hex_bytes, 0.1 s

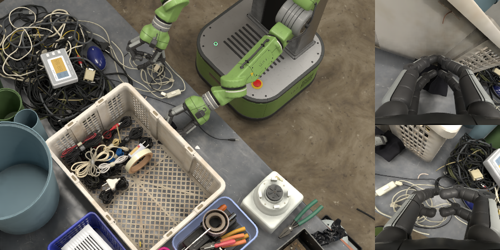R -135 1701 971, -44 74 -51, -90 -33 29, 0, tips 0 0 147, 18 11 108, -18 11 108, -18 -11 108. L -45 1751 768, -82 35 -44, -57 -50 66, 0, tips 18 4 148, 18 -7 148, -18 -8 148, -18 7 148. Camera 1795, 1 91 41, 100 -1 0

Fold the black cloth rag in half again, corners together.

800800800800800800FFF80080080080080080080080080080080080080F7D67F3800800800FFF800800800800800800800800800800800800
